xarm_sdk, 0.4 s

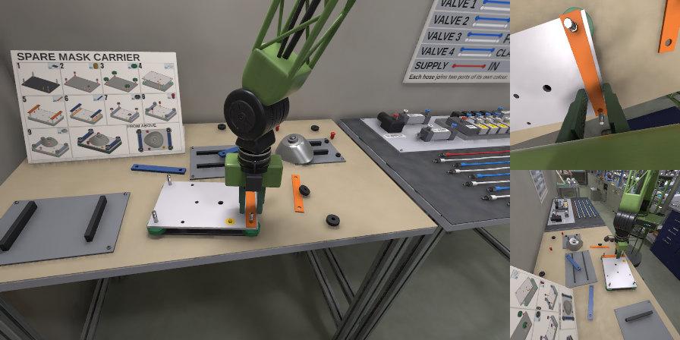R 758 101 27, -2 2 -100, -75 -66 0, 27. Base. Camera 500 435 446, 49 -65 -58, -77 -64 6
arm.set_servo_cartesian([758.0, 100.6, 26.6, 179.9, 1.4, -48.9])
arm.set_gripper_position(222)
base.move(0.0, 0.0, 0.0)

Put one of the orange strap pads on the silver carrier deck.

arm.set_servo_cartesian([754.9, 92.0, 45.8, 179.8, 1.6, -48.8])
arm.set_gripper_position(227)
base.move(0.0, 0.1, 0.0)
